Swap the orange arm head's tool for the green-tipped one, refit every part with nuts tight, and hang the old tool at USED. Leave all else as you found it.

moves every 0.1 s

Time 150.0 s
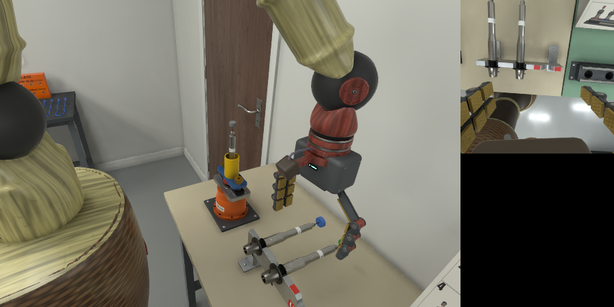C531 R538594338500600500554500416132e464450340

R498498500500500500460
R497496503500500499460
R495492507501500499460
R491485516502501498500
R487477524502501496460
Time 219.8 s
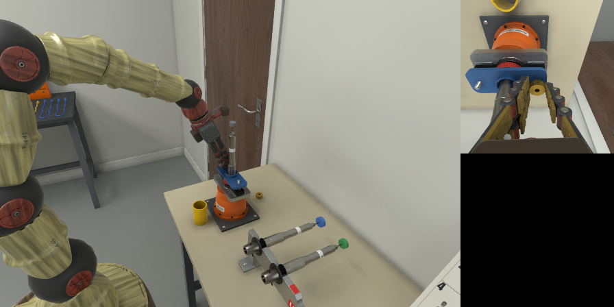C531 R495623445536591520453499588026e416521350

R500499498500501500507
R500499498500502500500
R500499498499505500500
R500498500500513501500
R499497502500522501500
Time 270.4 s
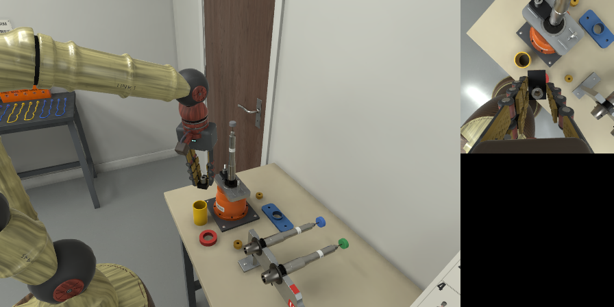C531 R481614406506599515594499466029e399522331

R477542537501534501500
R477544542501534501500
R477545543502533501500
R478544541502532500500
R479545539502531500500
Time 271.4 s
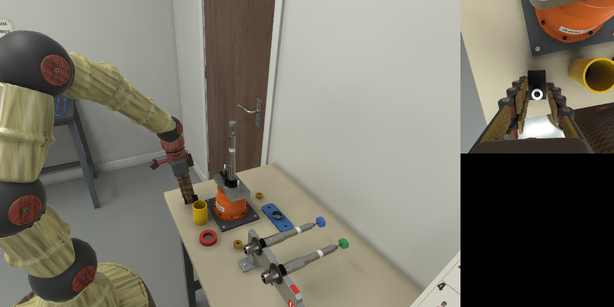C531 R464659440515599504529500404029e419527361

R499515499
R500508499
R500504499
hold
hold
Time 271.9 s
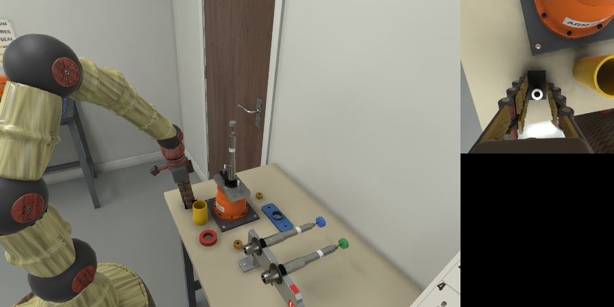C531 R463664440515599505528501404029e420528364

R500500499500500500514
hold
hold
hold
hold
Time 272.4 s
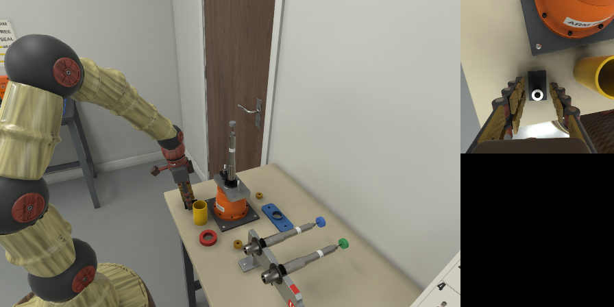C531 R464665440515599505528501404043e421528364

R500498498
hold
R500496498
R500492499
R501485500500501500500
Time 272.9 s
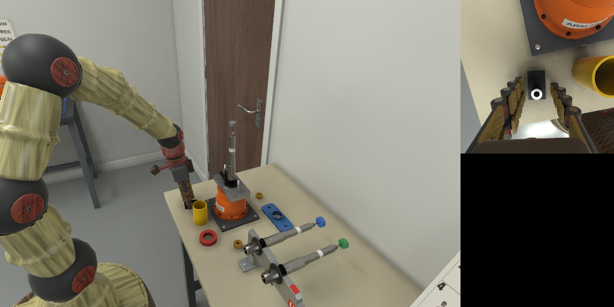C531 R464663440515599505528501404043e420528363

R502478502500504500500
R507469506500510500500
R512463510500516500500
R518460515500524500500
R521460519500529500500
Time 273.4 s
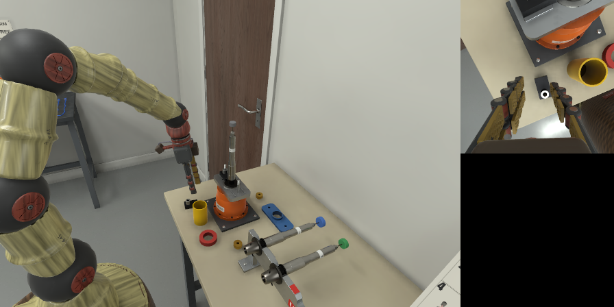C531 R469646445515599501501501400043e420526362

R524459522500533500500
R524460522500534500500
R526461519500535499500
R527464515500535499500
R529471504500535500500
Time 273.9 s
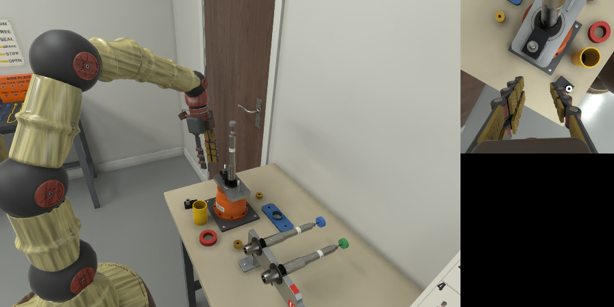C531 R483627455512599492443500418043e426527371

R530480493500534500500
R530491483500531500500
R527501479500527499500
R521509480500520499500
R514514486500513499500
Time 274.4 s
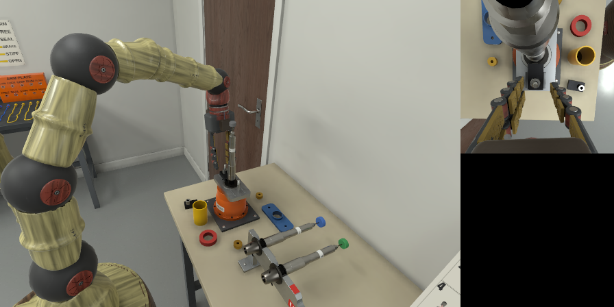C531 R496627447507599487412500453043e433528374

R506516492500506499500
R502515496
R500509498500500500500
R499504499
hold
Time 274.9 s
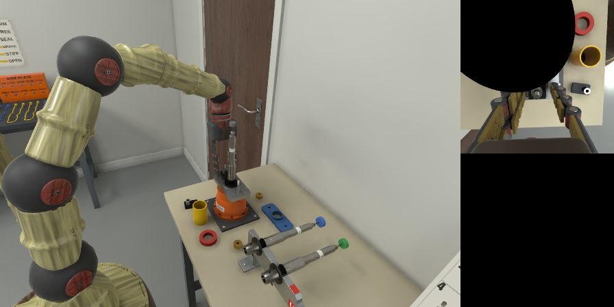C531 R497633446506599487410500456043e434530375

hold
hold
R500498499500500500473
hold
hold
hold
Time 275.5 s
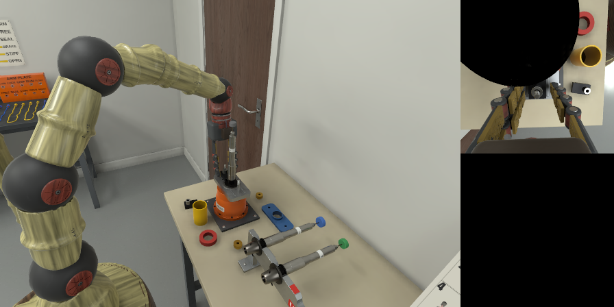C531 R497633447506599487410500456043e434530375

hold
hold
hold
hold
hold
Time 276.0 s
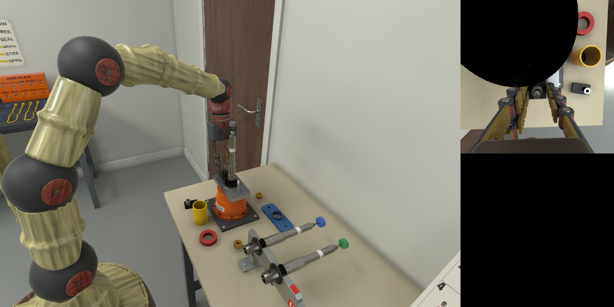C531 R497633447506599487410500456029e434530375

hold
hold
R500497498
R500494498
R500487498
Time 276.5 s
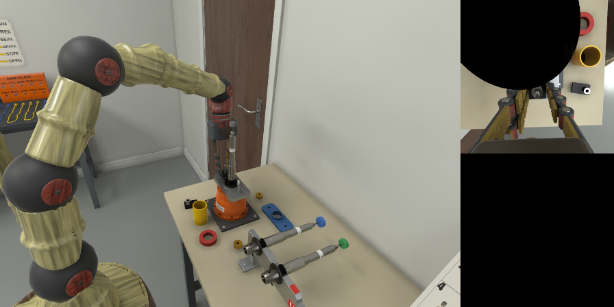C531 R497632446506599487410500456029e434530375

R499480498
R499473498
R499469499
R501466501500498500500
R503467506500495500500
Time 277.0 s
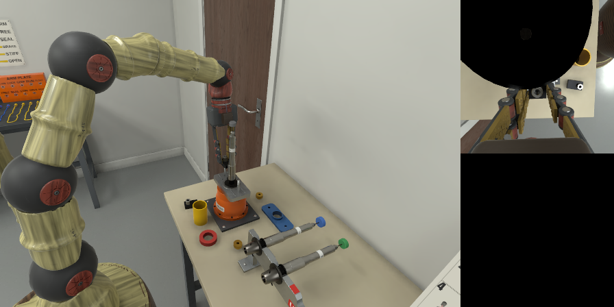C531 R497618447507599487411500454029e432528372

R508478515500489500500
R512493525500483500500
R516514532500476500500
R518531534500471499500
R516545531500468499500
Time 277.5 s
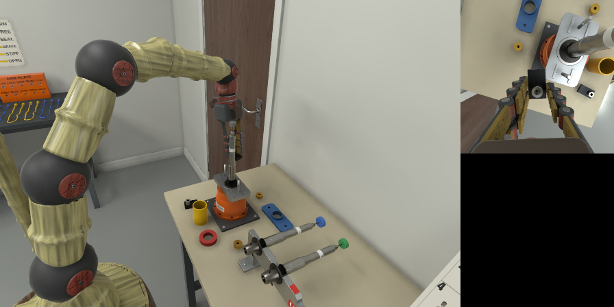C531 R505623462511599490435499424029e438532382

R514552528501467500500
R512555524501467500500
R511556522501468499500
R508552518502472499500
R506546514502478500500
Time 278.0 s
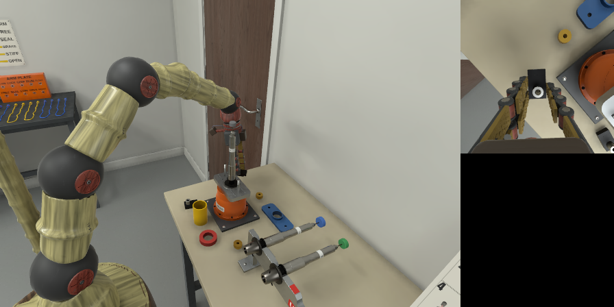C531 R511652474515599497483500401029e445542394

R504536507501486500500
R503528503501492499500
R501518501
R499510500
R499504499
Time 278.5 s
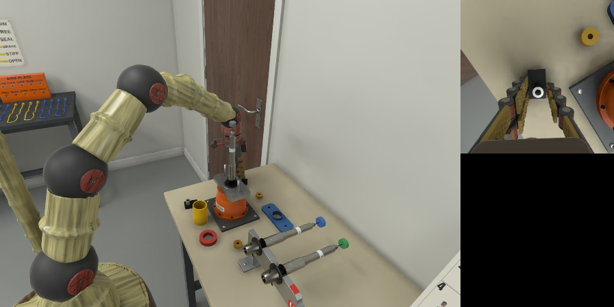C531 R512663476516599500493501400029e448547398

R500502498
hold
hold
hold
R499499499500500500518
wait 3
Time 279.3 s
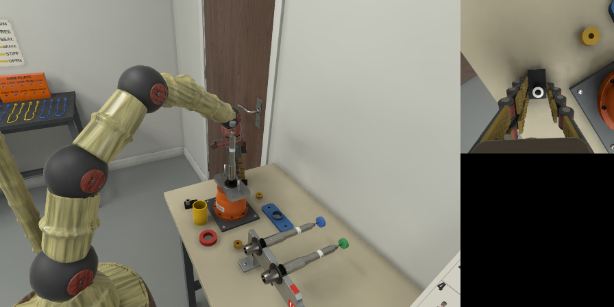C531 R512664476516599499493500400030e449547399

hold
R500498498
hold
hold
R500497499
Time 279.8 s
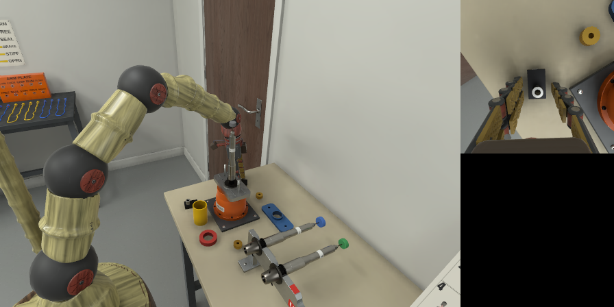C531 R512664476516599500493501400047e449547399

R500494499
R498487498
R494479496500499498500
R486471493500497495500
R476466488500495491500
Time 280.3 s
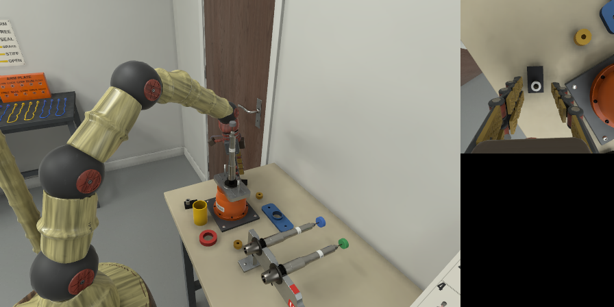C531 R510657475519598500495501400047e445543395

R464465482500493487500
R453466477500491484500
R447467474501489481500
R445467473501489480500
R450468471502489481500
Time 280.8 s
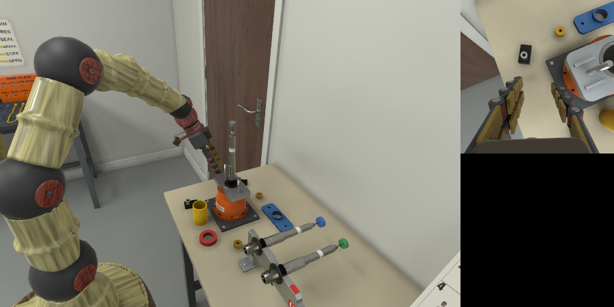C531 R486641464547588506511501401047e422529373

R460470470503489481500e472487448
R478472466504489481500e480491447
R498474461504489481500e486495445
R518476457505489482500
R534478454506489482500
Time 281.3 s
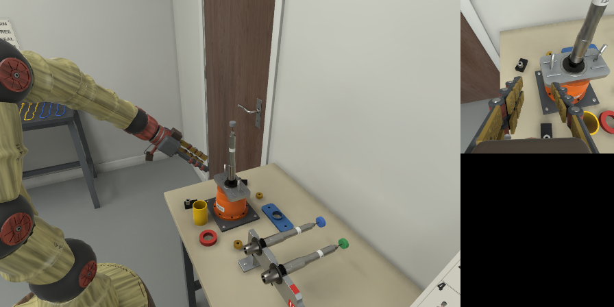C531 R478627446571566524532501405047e410525342

R540482457506491483500
R539488466505493486500
R534496480504495490500
R530502493502497494500
R524506501501499497500
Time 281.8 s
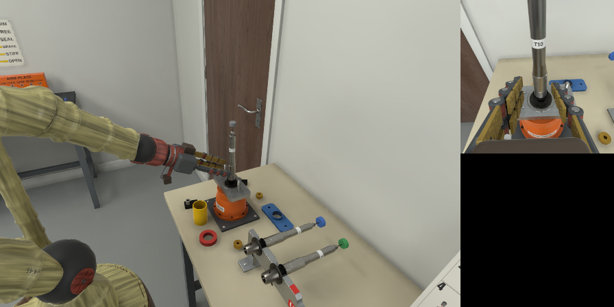C531 R496623432579547539544501410047e404532328

R518506504
R512505503
R507502502
R504500501
hold
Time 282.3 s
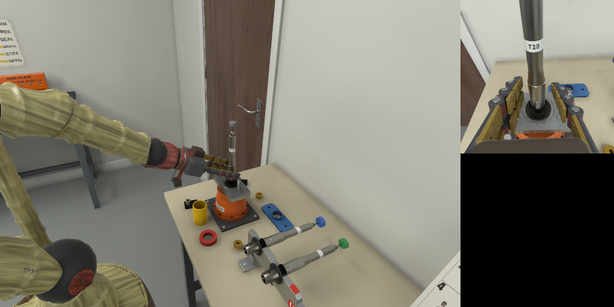C531 R502626434580546539544500410047e405533333

hold
hold
R500499498500500500462
hold
hold
R499498499
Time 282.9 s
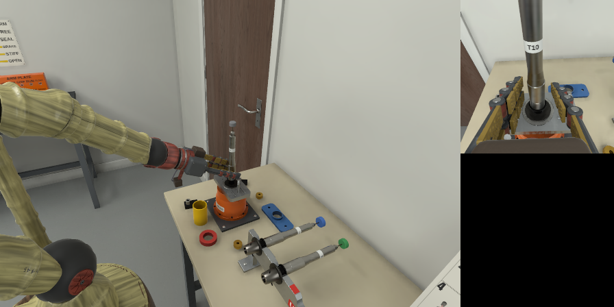C531 R503626434580547539544500410043e406533333

hold
hold
hold
hold
hold
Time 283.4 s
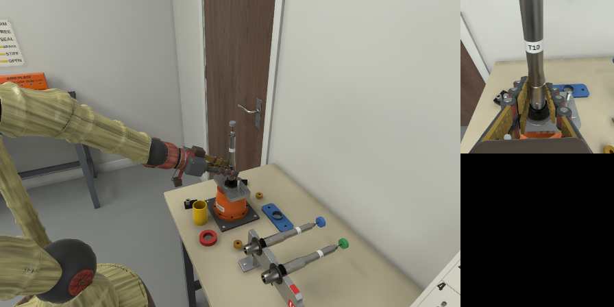C531 R502626434580547539544500410025e406533333

hold
hold
hold
R500497498
R500495498
R500490498
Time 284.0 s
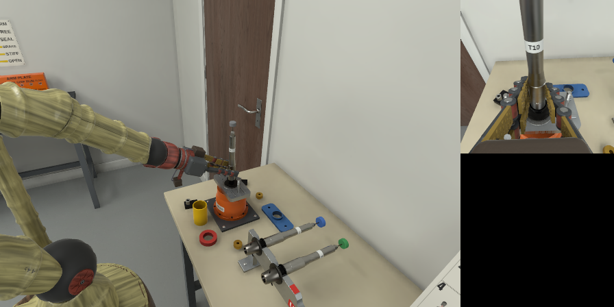C531 R502626434579547539544500410024e405533332

R500482499
R500471499
R499462498
R501457494500500501500
R504456489498500503500
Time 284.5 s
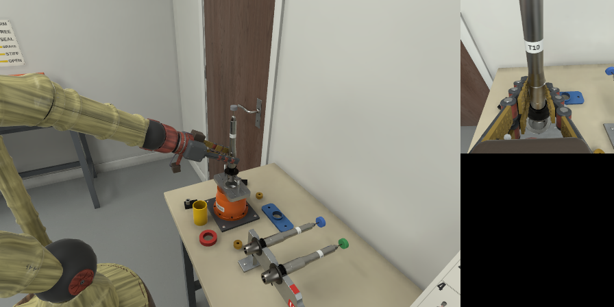C531 R503611432578549538544500410024e402529327

R509460483497500506500
R512466477496501508500
R514470474495501510500
R514473473495501510500
R514476472495500510500
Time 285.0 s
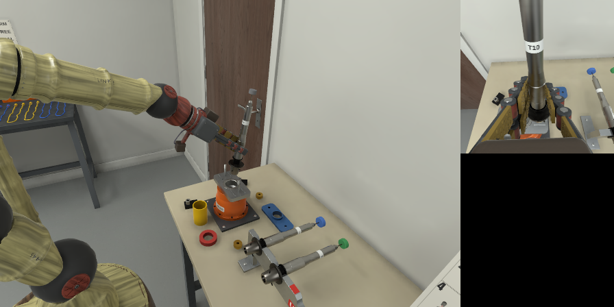C531 R508597422570563534544500410024e395522323

R514478471494500510500
R517478467494500512500
R520478462492501515500
R522485458492501516500
R523494456491500516500
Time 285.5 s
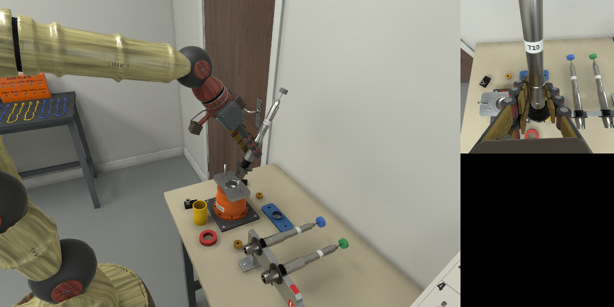C531 R517588403548584525545501411024e394519331

R523507455491500516500
R523516454491501517500
R523522454491501517500
R523523454490501517500
R523523454490501516500
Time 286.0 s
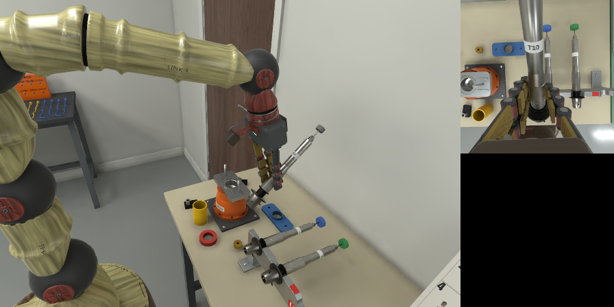C531 R528597383522597513545501411024e414518342

R523523454490500517500
R522523454491500517500
R522523455491500517500
R522523455490501517500
R522523455490500517500
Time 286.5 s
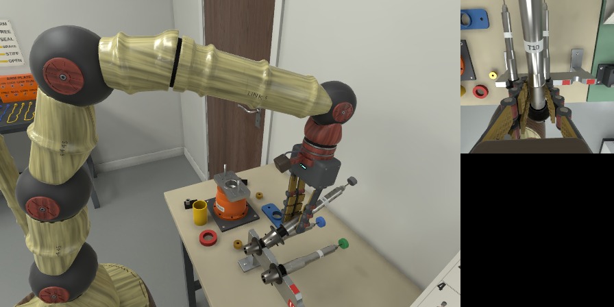C531 R541611358488599496544501410024e443523346

R522523455490500517500
R521523455490500517500
R518523460491500515500
R515524466492500513500
R510522476494500509500
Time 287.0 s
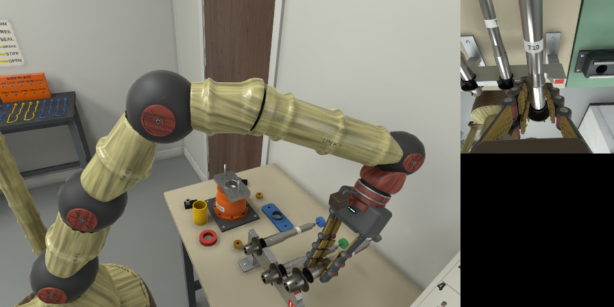C531 R551624338461591482544501410024e473537345

R506519485496500505500
R502514492498500502500
R499508497
R498503499
hold
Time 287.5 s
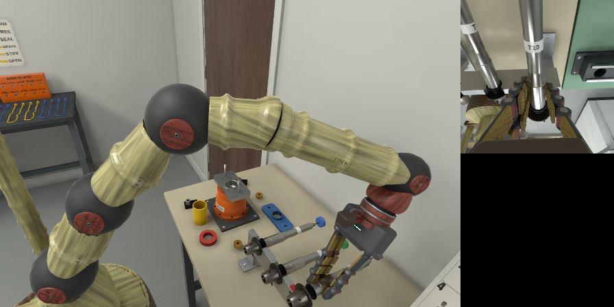C531 R552631335458589480544501410024e479541345

hold
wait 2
R499496501
R498496502
hold
hold
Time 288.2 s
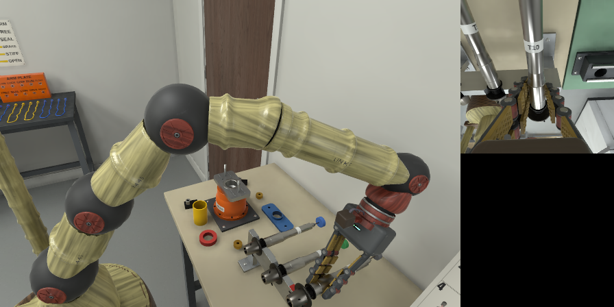C531 R552631336458589480544501410024e479541345

hold
R499499500
R498503501
R498507501
R499509501500501500500
R500509501
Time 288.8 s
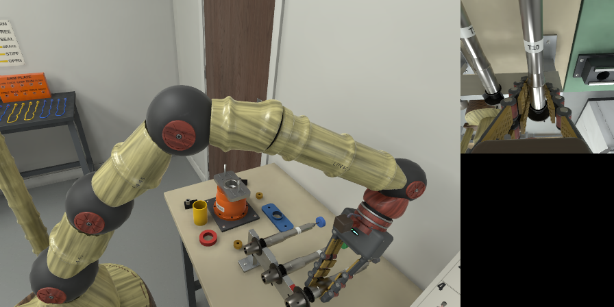C531 R552635336458589481544501410024e480542345

R501508501
R500507501
R499506501
R499506501
R499505500
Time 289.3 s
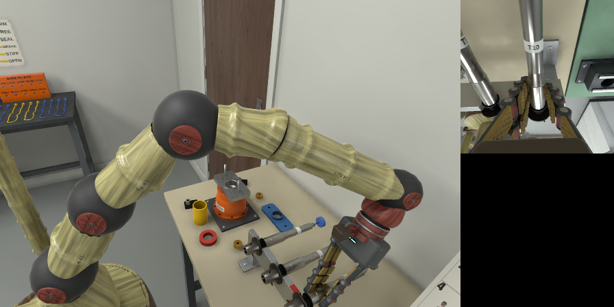C531 R552641336458589481543501410024e482544345

R499504500
R499501500
R499499501
hold
hold
R499499500500500499523
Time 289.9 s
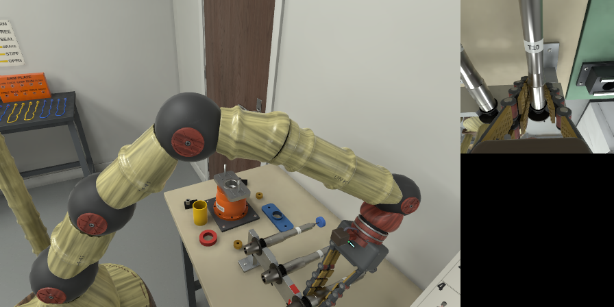C531 R552643336458589481543501410024e483545345

hold
hold
hold
R498498500500500500500
hold
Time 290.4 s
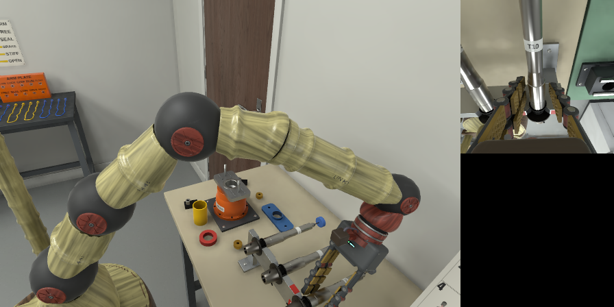C531 R552643336458589481543501410043e483545345

hold
hold
R499497501
R499495501
R498490501
R498482500
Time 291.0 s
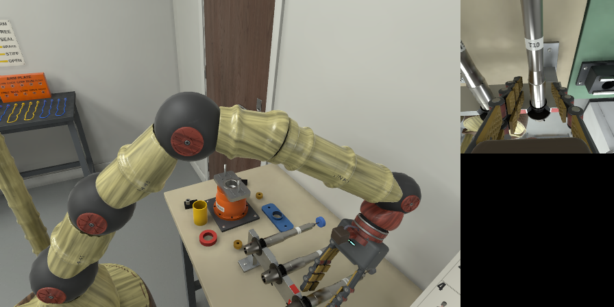C531 R552642336458589480543501410047e482544345

R496475504
R493471511
R488472521499500501500
R484475531
R481482535499499502500
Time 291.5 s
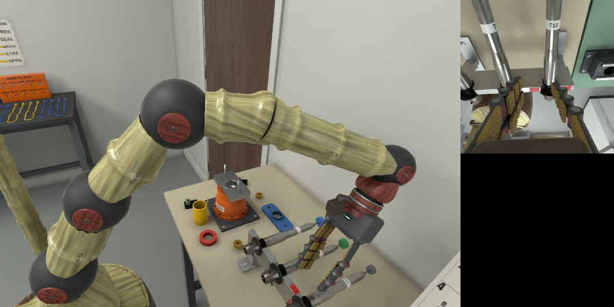C531 R548629344458588480543500410047e476540348

R481490534
R485499527500500502500
R490505518
R494508509
R497507503
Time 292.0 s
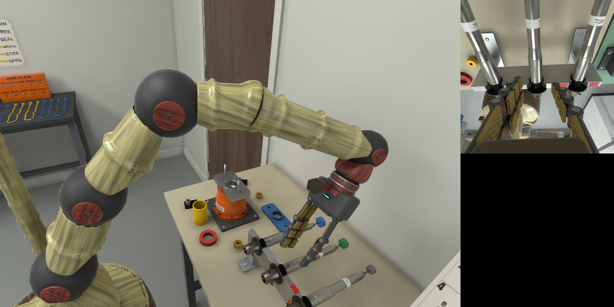C531 R542629356456587479544500410047e474538353

R498504500
hold
hold
hold
R499501500
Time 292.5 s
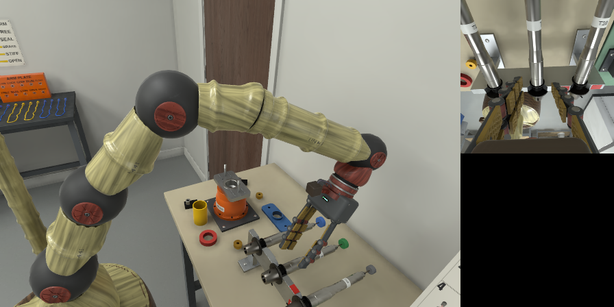C531 R542631356456587479544501410047e474539353

R499505500
R498511501499500501500
R498515501
R499519501
R499518500
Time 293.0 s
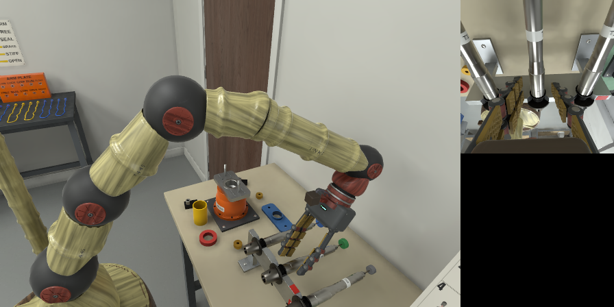C531 R542639356455586478544501410047e476541354

R498515500
R499510500
R499506500
R499503500
hold
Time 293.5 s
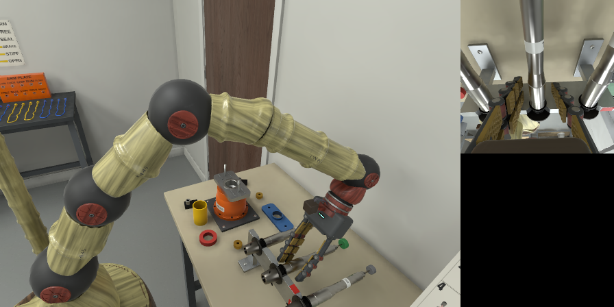C531 R542644356455587478544501410047e478542354

hold
hold
R499498500500500500462
hold
hold
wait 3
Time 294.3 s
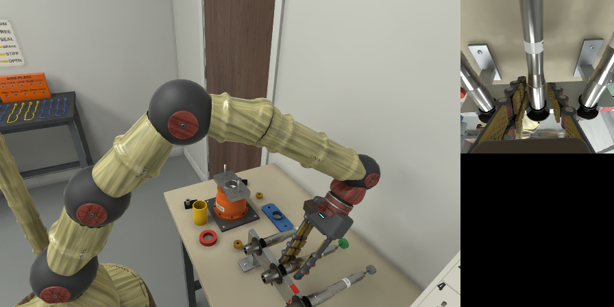C531 R542644356455587478544501410031e478542354

hold
hold
hold
hold
hold
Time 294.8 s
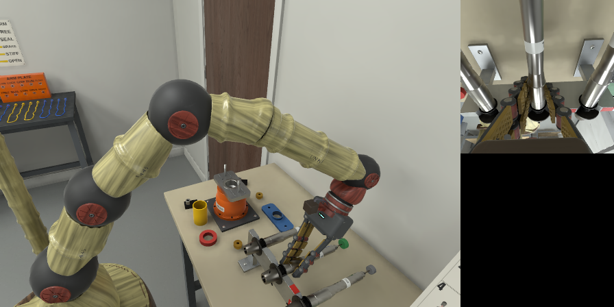C531 R542644356455587479544501410024e478542354

hold
hold
R498498500
R498496500501500498500
R498494500
R498489500501500497500
